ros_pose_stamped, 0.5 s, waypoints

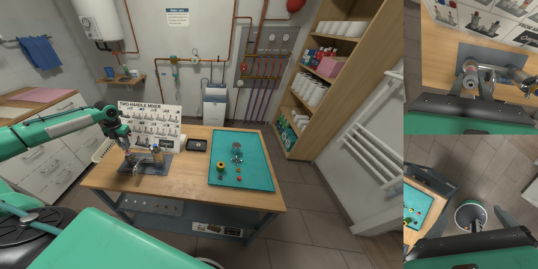R 420 -421 1142, 0 0 -100, -57 -82 0, 110. L 469 595 972, 0 0 -100, 27 -96 0, 35. Base. Camera 133 30 1477, 71 26 -65, 35 -94 0
right_pose: {position: {x: 0.4199, y: -0.4208, z: 1.1421}, orientation: {x: -0.954, y: 0.299, z: -0.001, w: 0.001}}
right_gripper: {position: 0.1100}
left_pose: {position: {x: 0.4690, y: 0.5951, z: 0.9717}, orientation: {x: -0.991, y: -0.137, z: 0.000, w: 0.001}}
left_gripper: {position: 0.0350}
base: {forward: 0.0000, left: 0.0000, turn_left: 0.000}

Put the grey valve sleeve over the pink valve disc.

right_pose: {position: {x: 0.4202, y: -0.4207, z: 1.1421}, orientation: {x: -0.954, y: 0.299, z: -0.001, w: 0.001}}
left_pose: {position: {x: 0.4694, y: 0.5948, z: 0.9657}, orientation: {x: -0.991, y: -0.137, z: 0.000, w: 0.001}}
left_gripper: {position: 0.0298}
base: {forward: -0.0001, left: 0.0000, turn_left: 0.000}
